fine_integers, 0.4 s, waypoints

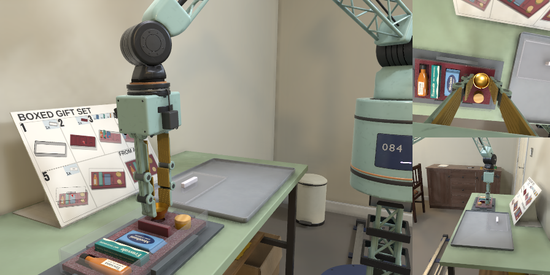R 806 -480 70, -6 0 -100, -100 -2 6, 47. Base. Camera 1323 -53 328, -85 -49 -17, -50 87 -1
80614,-47999,7004,22166,-21720,-636,4729,0,0,0

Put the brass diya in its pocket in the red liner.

80543,-48023,5993,22071,-21818,-643,3558,4,0,0
